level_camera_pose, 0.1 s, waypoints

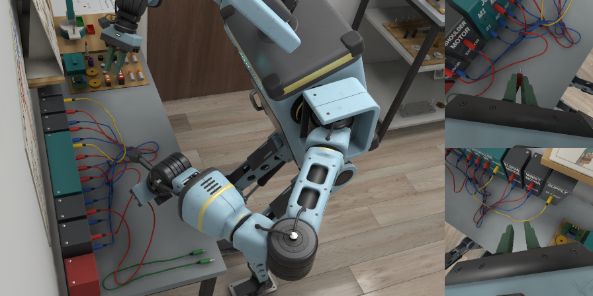R -216 928 1168, -24 86 -45, -88 0 48, 23. L -76 999 758, -33 88 34, 72 0 69, 11. Base. Camera 1110, 9 72 69, 99 -13 0
R446732542476586455412500548023 L481750440467588534572500569011 B500500500

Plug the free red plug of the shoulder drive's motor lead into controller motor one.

L470749446455588513531502595000
